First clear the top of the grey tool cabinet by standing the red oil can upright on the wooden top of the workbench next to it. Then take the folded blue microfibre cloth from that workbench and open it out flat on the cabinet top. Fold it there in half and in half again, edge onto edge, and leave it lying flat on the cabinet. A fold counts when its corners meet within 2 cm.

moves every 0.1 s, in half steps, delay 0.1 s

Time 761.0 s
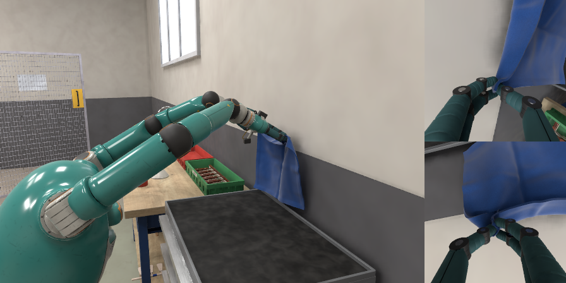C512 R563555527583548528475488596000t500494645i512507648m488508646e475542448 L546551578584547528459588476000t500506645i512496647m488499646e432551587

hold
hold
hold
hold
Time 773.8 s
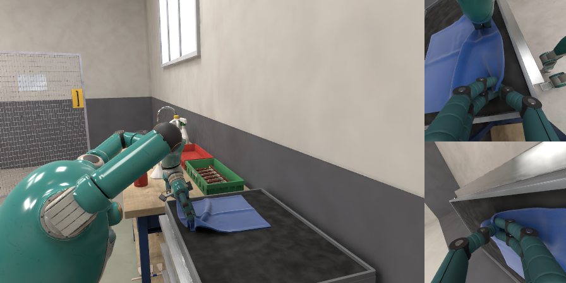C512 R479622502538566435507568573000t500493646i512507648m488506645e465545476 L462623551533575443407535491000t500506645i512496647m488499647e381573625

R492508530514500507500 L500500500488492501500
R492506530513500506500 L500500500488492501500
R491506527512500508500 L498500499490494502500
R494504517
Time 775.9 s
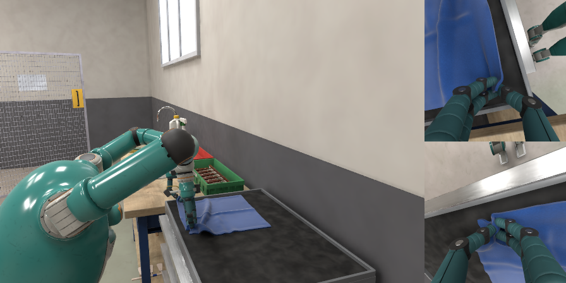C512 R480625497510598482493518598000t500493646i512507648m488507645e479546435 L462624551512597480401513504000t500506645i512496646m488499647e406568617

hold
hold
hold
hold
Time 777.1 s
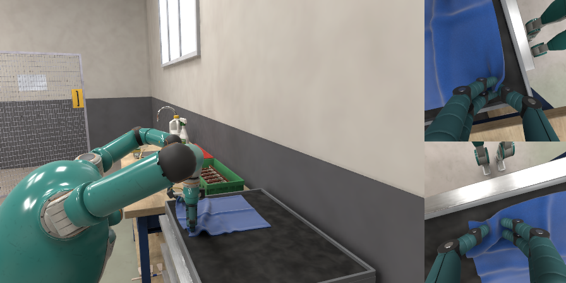C512 R481626496499600502489498599037t500472645i512526646m488526647e479550421 L462624551510598482401511505000t500506645i512496646m488499647e406568617

R501500494t500496500i500503500
R501502494t500501500
R501500494t500504500i500498500m500497500
R501500494t500509498i500494499m500493499
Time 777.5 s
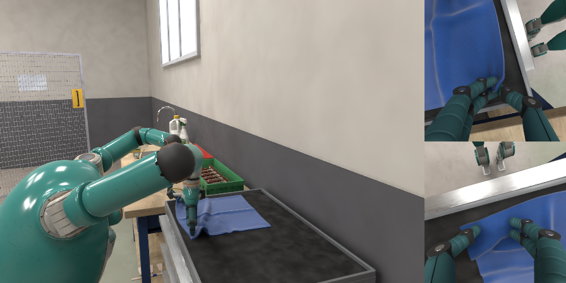C512 R481626494499600503489497599048t500466645i512532646m488531646e479550420 L462624551510598482401511505000t500506645i512496646m488499647e406568617

R501500494t500512497i500490498m500490498
R501500494t500509498i500492499
R501500494t500504500m500496500
R501500494t500500501
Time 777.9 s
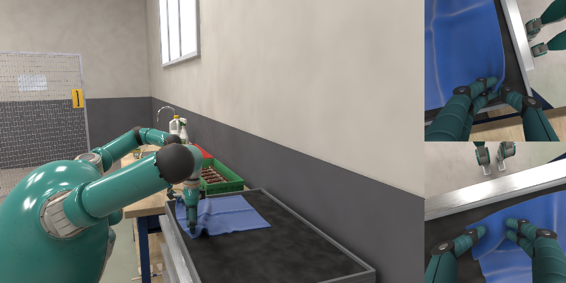C512 R481626493499600503489497599028t500478643i512523645m488522645e479550418 L462624551510598482401511505000t500506645i512496646m488499647e406568617

R501500494t500490503i500508502m500509502
R501500494t500490502 Lt500479488m500518490
R501496494500504500500 Lt500487492i500510494m500509494
R502490492500512500500 Lt500504499i500494499m500493499
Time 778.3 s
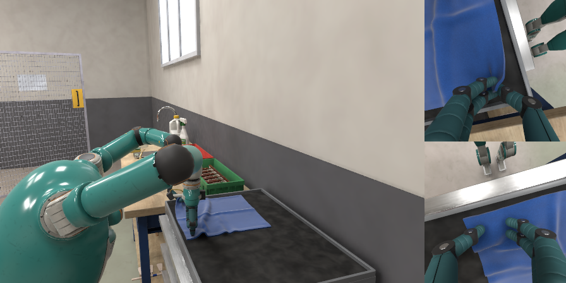C512 R481625491499600503489497599041t500470645i512529647m488529647e479550417 L462624551510598482401511505000t500506645i512496646m488499647e406568617

R502480492500522500500 Lt500515501i500484500m500481500
R502474492498532499500 L500498500t500518502i500482501m500479501
R504478493498536499500 Lt500517502i500485501m500481501
R504484493500538500500e488484496 L500498500t500507500i500493500m500492500
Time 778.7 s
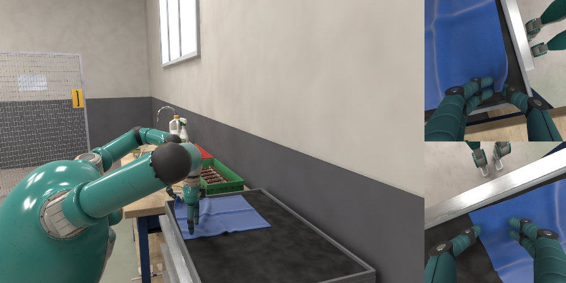C512 R482621490500600502508498600045t500468646i512530647m488531647e477548415 L462624551510598482401511505021t500520646i512482647m488482647e406568617

R504488493500538500500 L500498500t500501500i500498500m500499500
R504490493500536500500 Li500501500
R504492493500536500500 L495496502504500502500
R504494493498538499500 L491496504509498504500
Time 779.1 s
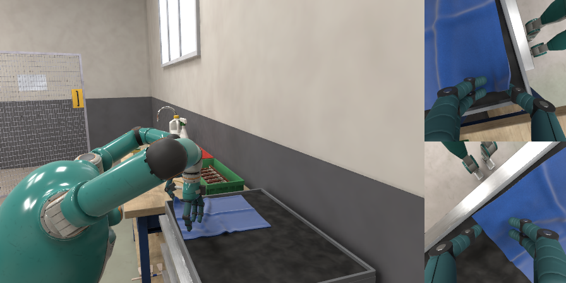C512 R483619488500600502536498593045t500468646i512530647m488531647e475545413 L462623551510598483401511505028t500523646i512478647m488478647e407568617

R504494493498538499500 L485496508515496510500
R504496493500536500500 L479494510521496512500
R505496494500536500500e492488498 L483486507519492512500
R504496493500536500500 L490480502515486510500
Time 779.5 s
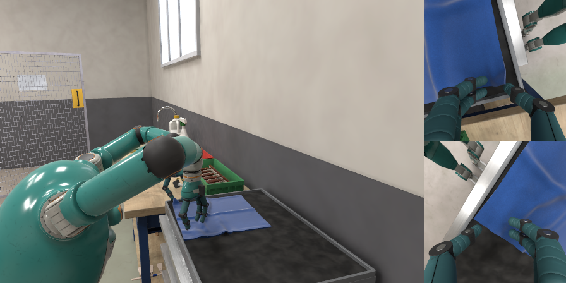C512 R483617486501600502561498579045t500468646i512530647m488531647e474543413 L458622553503600495400503503027t500523646i512479647m488478647e410565614

R503494495500536500500 L499476497508480506500
R504496493499538502500 L509476491502474501500
R505496494500538500500 L517480488501472498500
R505496494498536499500 L520488487501472498500
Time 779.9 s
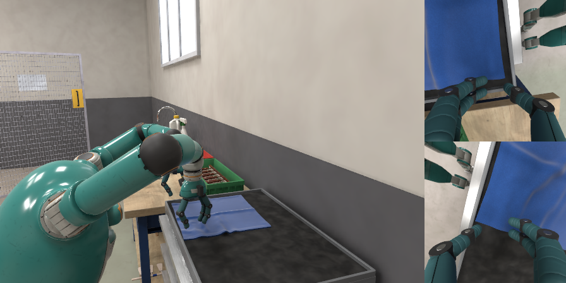C512 R484616485501600501581498559045t500468646i512530647m488531647e472542412 L459617552501600500401501486027t500523646i512479647m488478647e414562611

R504494493498536499500 L521494486500470496500e515488483
R503496495500534500500e491488500 L521498486500472496500
R502498496500522500500 L513498493501482498500
hold
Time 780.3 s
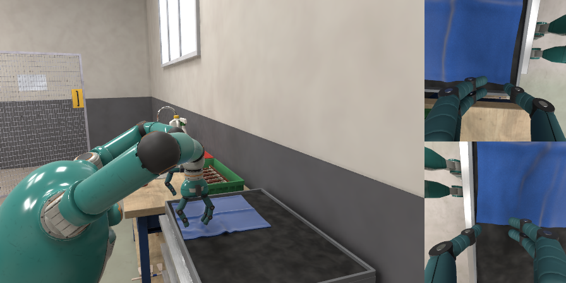C512 R485615484502600501593498536045t500468646i512530647m488531647e471540411 L463616549502600501406502466027t500523646i512479647m488478647e417560608

L500502500
hold
R505500503t500504500i500495500m500495500 L506500501
R538502512t500505500i500494500 L538502512
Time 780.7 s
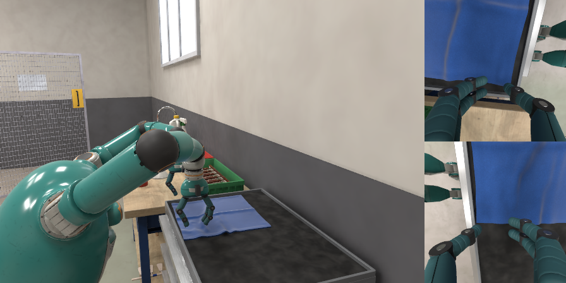C512 R485615484502600500594498535045t500468646i512530647m488531647e471540412 L464616549502600501406502465027t500523646i512479647m488478647e417560608

R573506525t500505500m500495500 L573506525
R590510531500502500500t500505500i500494500m500495500 L589508528499502502500
R590508529t500505500m500495500e524518550 L589508528
R589506528t500506499i500495499m500495499e522518551 L589506528
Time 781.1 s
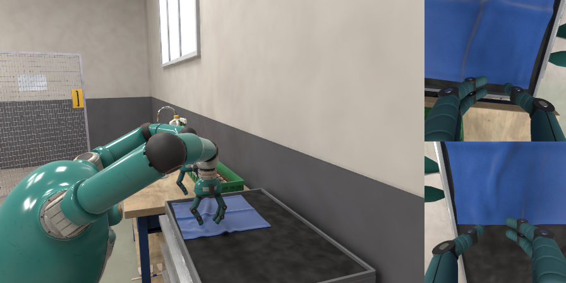C512 R501617489501600500594499534033t500474646i512524647m488525647e476544421 L479617554501600501406501466027t500523646i512479647m488478647e424564603

R588506530t500503500i500499500m500498500e523524554 L589504528501502498500
R590510531500502500500t500501500e523530561 L589506528
R591510532e521534566 L589506528501502498500
R588508530501502498500e518538567 L587506528
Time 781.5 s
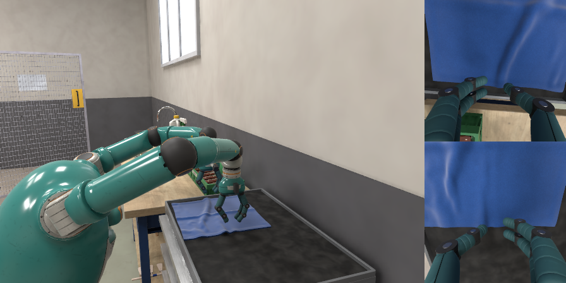C512 R518618495501600500594499533027t500478645i512521647m488522647e480549431 L496618560501600501406501467027t500523646i512479647m488478647e431566597

R584508528e517544573 L585506527501502498500
R575504524 L573502523
R562508520 L560506519
R556502519501502498500 L555500516499502497500
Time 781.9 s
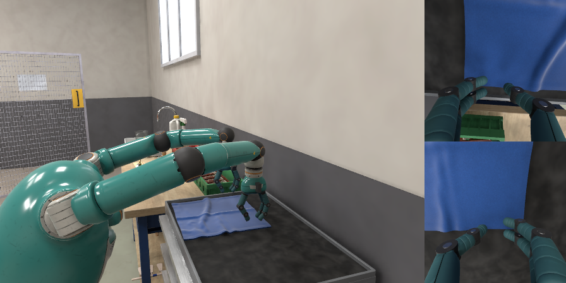C512 R536620501501600500595499533027t500478645i512522647m488522647e484559447 L514620566501600501405501468027t500523646i512479647m488478647e442569584

R536502513 L538500510
R515502505 L516500504
hold
hold
